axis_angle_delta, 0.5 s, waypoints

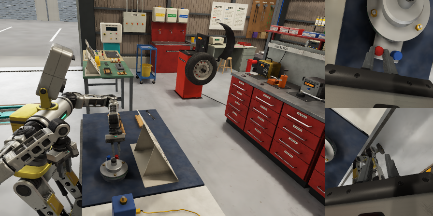R 263 -333 231, 0 0 -100, -35 -94 0, 29. L 383 51 57, 17 -46 -87, -94 -35 0, 20. Base. Camera 657 -1073 886, -2 91 -41, 100 5 6

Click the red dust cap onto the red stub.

right position: 0.1 0.0 0.0
left position: 0.0 0.1 -1.0; rotation: 0.73 0.68 0.05 0.5; gripper: 0.0
base: 0.0 0.0 0.0
